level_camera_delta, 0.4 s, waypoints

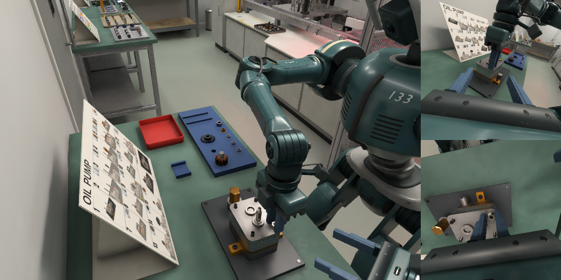R 135 528 425, 0 100 -1, 42 -1 -91, 19. L 222 493 333, -75 13 65, 66 1 75, 75. Base. Camera 631, -1 57 82, 100 2 0

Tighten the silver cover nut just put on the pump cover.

R500500500500395501500 L499500500500499500500 B500500500
